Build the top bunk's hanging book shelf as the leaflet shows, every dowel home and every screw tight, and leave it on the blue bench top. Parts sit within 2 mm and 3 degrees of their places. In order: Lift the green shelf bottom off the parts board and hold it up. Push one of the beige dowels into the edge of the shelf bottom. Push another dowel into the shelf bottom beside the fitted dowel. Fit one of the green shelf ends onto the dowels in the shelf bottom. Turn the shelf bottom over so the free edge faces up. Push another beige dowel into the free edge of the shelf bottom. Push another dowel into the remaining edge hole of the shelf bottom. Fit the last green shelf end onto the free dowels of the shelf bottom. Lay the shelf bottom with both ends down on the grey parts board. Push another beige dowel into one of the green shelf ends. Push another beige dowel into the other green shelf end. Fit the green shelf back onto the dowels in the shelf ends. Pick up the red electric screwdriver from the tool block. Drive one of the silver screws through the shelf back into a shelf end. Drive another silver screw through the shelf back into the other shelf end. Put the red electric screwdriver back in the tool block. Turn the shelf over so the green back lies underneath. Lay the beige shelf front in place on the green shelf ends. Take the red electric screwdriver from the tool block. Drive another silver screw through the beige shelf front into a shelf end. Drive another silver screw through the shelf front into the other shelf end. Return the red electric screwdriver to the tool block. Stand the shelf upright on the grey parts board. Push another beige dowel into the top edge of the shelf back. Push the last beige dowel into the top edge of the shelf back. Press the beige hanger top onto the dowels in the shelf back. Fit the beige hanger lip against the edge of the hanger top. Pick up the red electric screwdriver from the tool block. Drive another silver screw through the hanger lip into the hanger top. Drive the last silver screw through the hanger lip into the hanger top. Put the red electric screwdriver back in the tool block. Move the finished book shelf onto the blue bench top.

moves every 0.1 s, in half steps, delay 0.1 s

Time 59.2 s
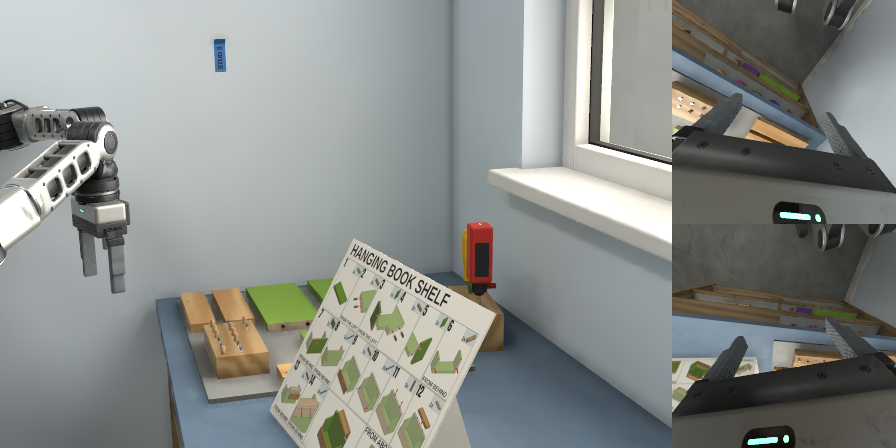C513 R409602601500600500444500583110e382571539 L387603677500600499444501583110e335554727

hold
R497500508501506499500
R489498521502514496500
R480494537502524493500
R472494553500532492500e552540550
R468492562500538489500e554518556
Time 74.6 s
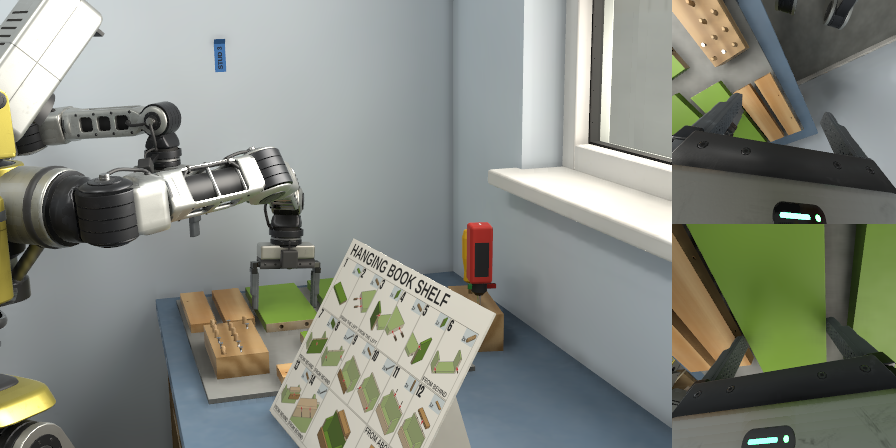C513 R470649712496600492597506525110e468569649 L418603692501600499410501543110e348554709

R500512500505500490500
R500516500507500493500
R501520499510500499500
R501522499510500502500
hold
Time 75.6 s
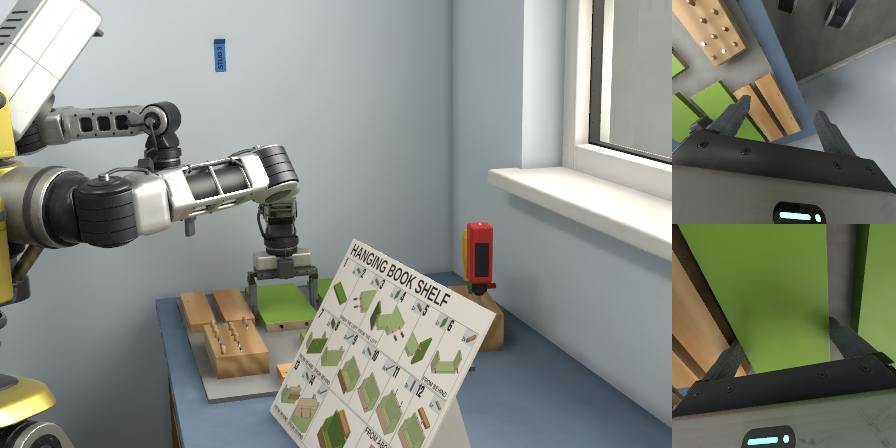C513 R470652712500600500597500525110e470568646 L418603692502600499408502540070e348554709

R500478500 L518502502491468487474
R501452499500498500500 L524502502488456484500
R501430501501490499500 L530500503484448480500
R503428497500478500500 L534500504483442475500
R504446496501464501500 L535500506480440475500
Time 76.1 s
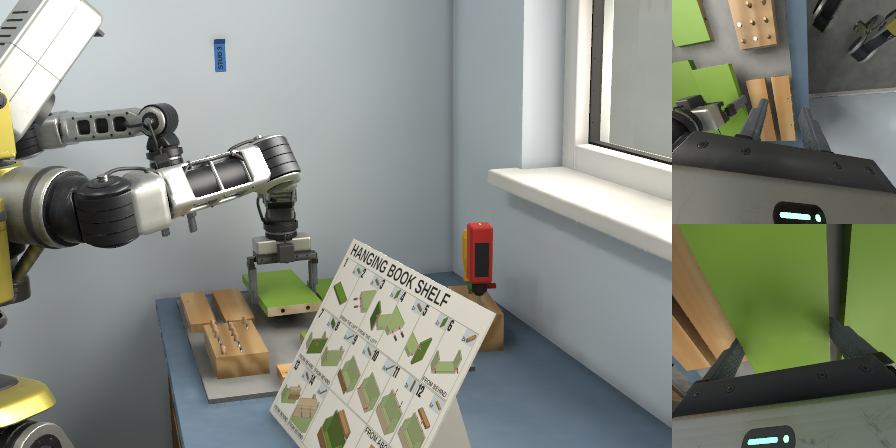C513 R471640712501600499594500533110e472562644 L425604693520597490402520498044e344558711

R507468493501452501500 L537500504477438478500
R507478490500444500500e508488488 L537500504473440479500
R507478490500440500500e508490488 L535498506468442480500
R507476490500440500500e508490485 L532498506464444482500
R509478489501440501500e509492486 L535498506463444480500
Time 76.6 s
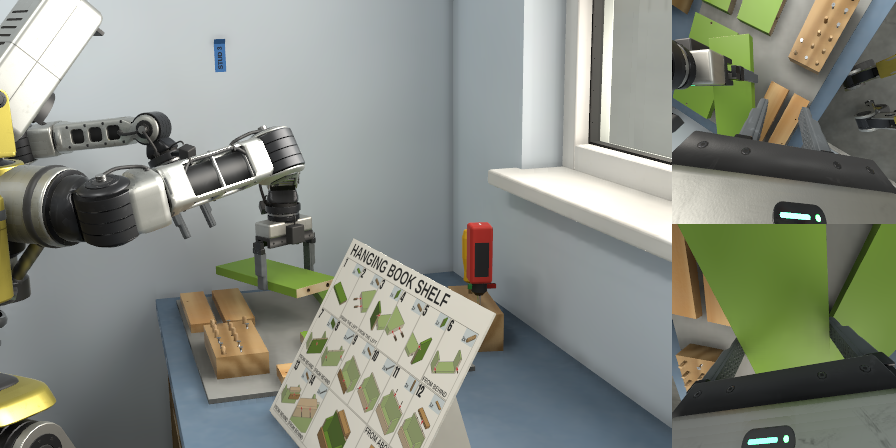C513 R473634709501600499565500576110e474559640 L435603694545588483424527441044e339563714

R507476490501440501500 L535498506461446481500
R507478490500440500500 L535496506457448483500
R507478490500440500500 L535496506455450484500
R507476490500440500500 L532498506451452485500
R509476489501440501500 L534496504448456485500
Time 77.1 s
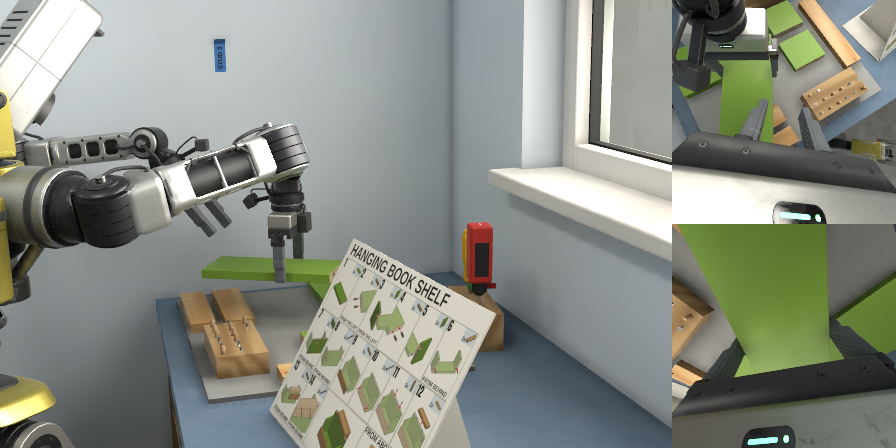C513 R475628706501600500514500599110e476558636 L444603696567571477464503407044e336571716

R509478489500440503500 L532496506447458486500
R507478490499440501500 L529498505445462488500
R507478490500440500500 L527502505442464488500e494534500
R507476490500440500500 L522506504440468488500e494546497
R509478489500440500500 L518512499438472489500e492558494
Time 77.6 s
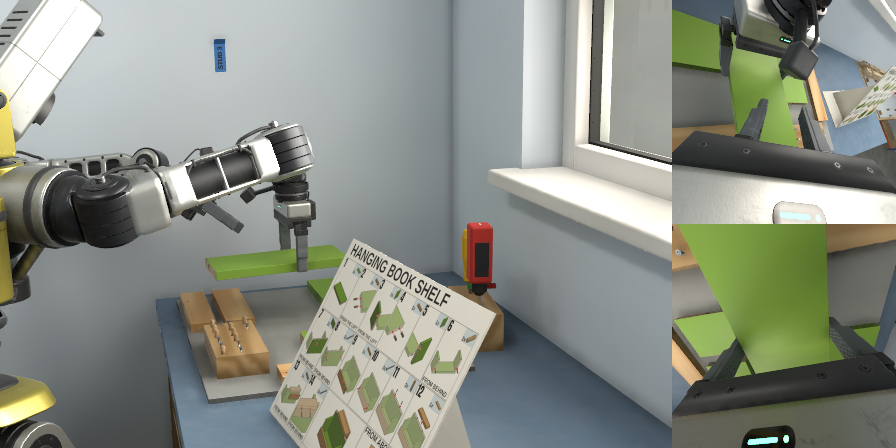C513 R477622704501600500458500591110e478557632 L452602697583548471495455411044e335582716

R507478490499440501500 L513518499437478490500
R507478490499440501500 L510518499435482492500
R507476490500440500500 L510518499432484492500
R508476488500440500500e503490489 L510520499434484490500
R507480490499446501500e502492490 L508520500435482492500
